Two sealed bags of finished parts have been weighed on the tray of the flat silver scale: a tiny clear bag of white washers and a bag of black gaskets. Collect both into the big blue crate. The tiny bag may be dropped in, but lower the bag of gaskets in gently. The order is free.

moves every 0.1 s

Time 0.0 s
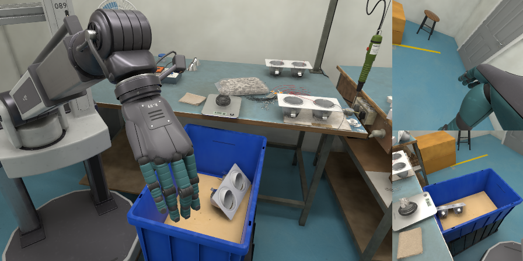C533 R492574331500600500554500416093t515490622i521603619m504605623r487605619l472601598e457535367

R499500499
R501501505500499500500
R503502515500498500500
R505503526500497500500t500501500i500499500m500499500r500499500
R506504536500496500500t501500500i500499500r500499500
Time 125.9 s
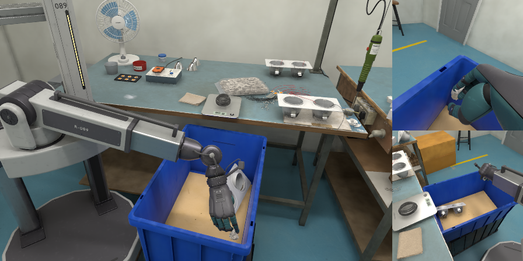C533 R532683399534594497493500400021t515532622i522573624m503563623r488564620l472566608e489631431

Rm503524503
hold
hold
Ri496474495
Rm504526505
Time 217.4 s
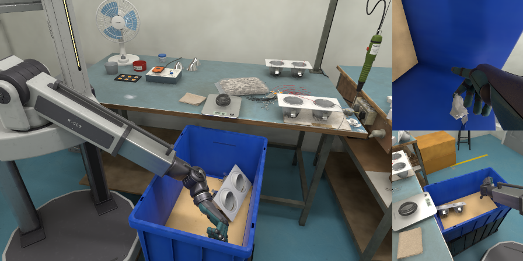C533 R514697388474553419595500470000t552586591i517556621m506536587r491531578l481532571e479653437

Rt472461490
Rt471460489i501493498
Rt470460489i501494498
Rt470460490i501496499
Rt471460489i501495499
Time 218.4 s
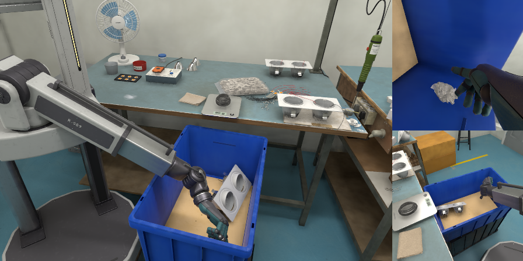C533 R514697388474553419595500470000t552586591i516558621m506536587r491531578l481532571e479653437

Rt472462491
Rt472462491i501493498
Rt472461490
Rt471462491i501495499
Rt470460490i501495499
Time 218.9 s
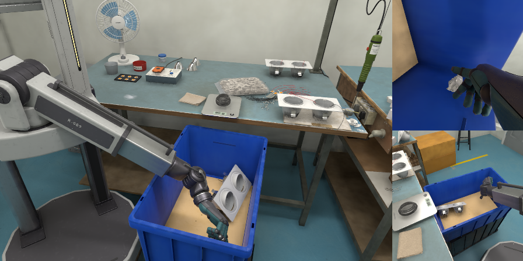C533 R514697388474553419595500470000t552586591i517556621m506536587r491531578l481532571e479653437

Rt471461491
Rt472462491i501495499
Rt471460489i501494499
Rt471461491
Rt472461490i501493498
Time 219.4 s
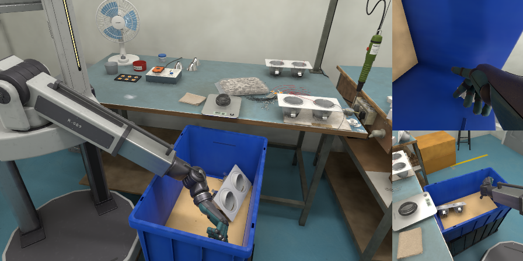C533 R514697388474553419595500470000t552586591i516558621m506536587r491531578l481532571e479653437

Rt470460490
Rt470460490i501494499
Rt472462491
Rt471460489
Rt471460489i501495499
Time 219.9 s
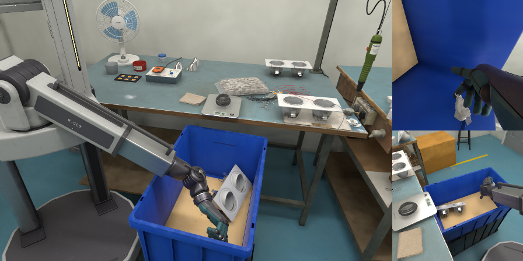C533 R514697388474553419595500470000t552586591i516558621m506536587r491531578l481532571e479653437

Rt470460489
Rt472462490
Rt472462490i501494498
Rt472461490
Rt470460490i501495499
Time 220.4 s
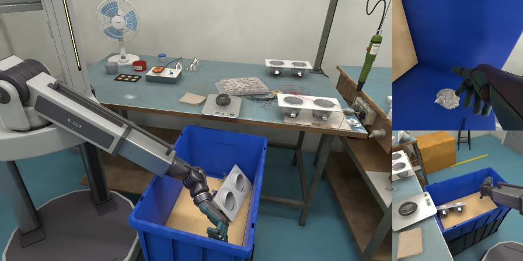C533 R514697388474553419595500470000t552586591i517556621m506536587r491531578l481532571e479653437

Rt472462491i501495499
Rt472462491
Rt471460489
Rt471462491i501495499
Rt471461490
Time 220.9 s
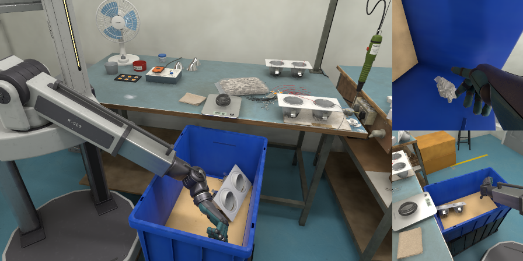C533 R514697388474553419595500470000t552586591i516558621m506536587r491531578l481532571e479653437

Rt470460490i501494498
Rt472462491i501493498
Rt470460489
Rt472462491i501494499
Rt472461490
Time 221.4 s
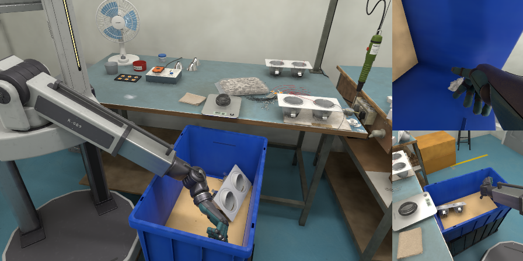C533 R514697388474553419595500470000t551586591i517556621m506536587r491531578l481532571e479653437

Rt471460489i501494499
Rt471461491i501496499
Rt471461490i501495499
Rt472462491
Rt472462491i501493498
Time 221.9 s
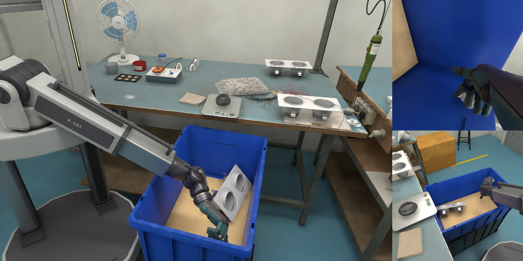C533 R514697388474553419595500470000t552586591i516558621m506536587r491531578l481532571e479653437

Rt471462491i501494499
Rt470460490
Rt471462491i501495499
Rt472462491i501494499
Rt471460489
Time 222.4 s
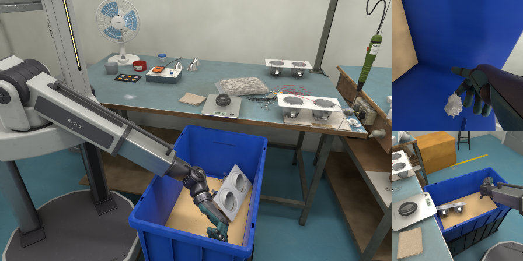C533 R514697388474553419595500470000t552586591i516558621m506536587r491531578l481532571e479653437

Rt471461491
Rt470460490i501493498
Rt472462491
Rt472462491i501495499
Rt471460489i501495499
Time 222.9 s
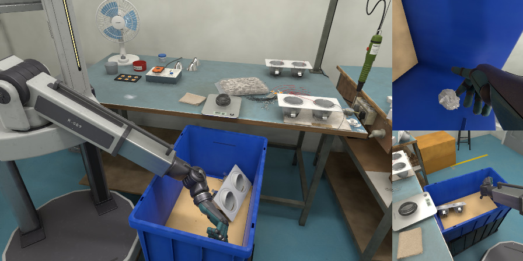C533 R514697388474553419595500470000t552586591i517556621m506536587r491531578l481532571e479653437

Rt471461491i501494498
Rt472461490i501494498
Rt470460490i501494498
Rt470460490i501494499
Rt472462491i501494499
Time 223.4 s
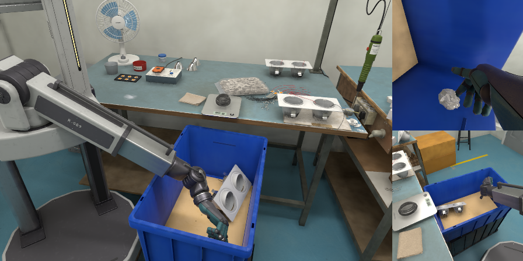C533 R514697388474553419595500470000t551586592i517555620m506536587r491531578l481532571e479653437

Rt471460489i501495499
Rt471460489i501496499
Rt470460490
Rt472462491i501496499
Rt471460489
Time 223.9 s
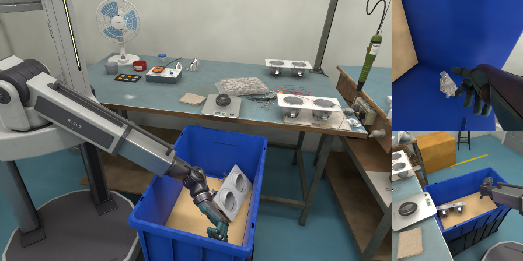C533 R514697388474553419595500470000t552586591i516558621m506536587r491531578l481532571e479653437

Rt472462490i501494498
Rt470460490i501492498
Rt470460490i501493498
Rt472462491
Rt471460489i501495499
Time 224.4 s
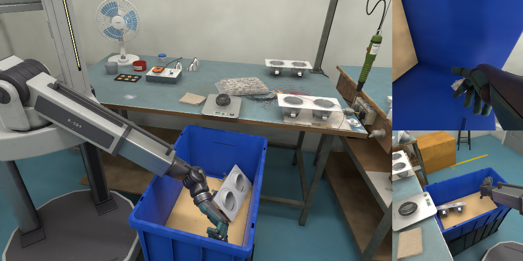C533 R514697388474553419595500470000t551586591i516558621m506536587r491531578l481532571e479653437

Rt471460489i501495499
Rt470460489
Rt472462490
Rt472462490
Rt472461490
